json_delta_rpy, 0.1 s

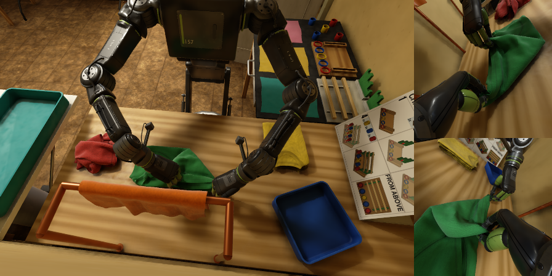R 560 -68 70, 0 0 -100, 19 98 0, 0, tips 16 46 120, 20 61 126, 4 60 124, -13 55 122, -28 57 110. L 588 126 54, -1 0 -100, -42 91 0, 0, tips 16 -46 122, 21 -60 126, 4 -53 124, -13 -50 122, -28 -52 110. Base. Camera 830 92 812, -51 -5 -86, -10 100 0

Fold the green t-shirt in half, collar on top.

{"right": {"position": {"x": -0.7, "y": 0.9, "z": 1.7}}}
